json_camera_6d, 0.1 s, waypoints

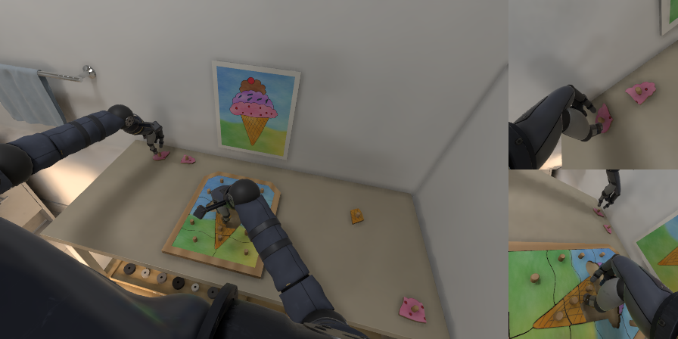R -99 137 764, -6 72 69, -50 -62 61, 15, tips 15 25 125, 15 66 125, 7 45 73, -10 40 66, -22 39 59. L -367 -82 959, -4 73 69, -25 66 -71, 12, tips 15 -28 125, 15 -66 125, 6 -43 74, -10 -40 66, -21 -39 59. Base. Camera 656, 4 -73 -68
{"right": {"position": [-0.099, 0.137, 0.764], "rotation": [-0.866, 0.307, -0.394, -0.496, -0.623, 0.605], "gripper": 0.015, "thumb": [0.015, 0.025, 0.125], "index": [0.015, 0.066, 0.125], "middle": [0.007, 0.045, 0.073], "ring": [-0.010, 0.040, 0.066], "little": [-0.022, 0.039, 0.059]}, "left": {"position": [-0.367, -0.082, 0.959], "rotation": [0.968, 0.196, -0.157, -0.249, 0.660, -0.709], "gripper": 0.012, "thumb": [0.015, -0.028, 0.125], "index": [0.015, -0.066, 0.125], "middle": [0.006, -0.043, 0.074], "ring": [-0.010, -0.040, 0.066], "little": [-0.021, -0.039, 0.059]}, "base": [0.000, 0.000, 0.000]}

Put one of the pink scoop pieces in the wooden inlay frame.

{"right": {"position": [-0.091, 0.114, 0.743], "rotation": [-0.862, 0.312, -0.399, -0.503, -0.621, 0.601], "gripper": 0.014, "thumb": [0.015, 0.027, 0.125], "index": [0.015, 0.067, 0.125], "middle": [0.006, 0.044, 0.073], "ring": [-0.010, 0.040, 0.065], "little": [-0.022, 0.039, 0.060]}, "left": {"position": [-0.367, -0.082, 0.958], "rotation": [0.965, 0.202, -0.164, -0.258, 0.658, -0.708], "gripper": 0.012, "thumb": [0.015, -0.028, 0.125], "index": [0.015, -0.066, 0.125], "middle": [0.006, -0.043, 0.073], "ring": [-0.010, -0.041, 0.065], "little": [-0.021, -0.039, 0.059]}, "base": [0.000, 0.000, 0.000]}
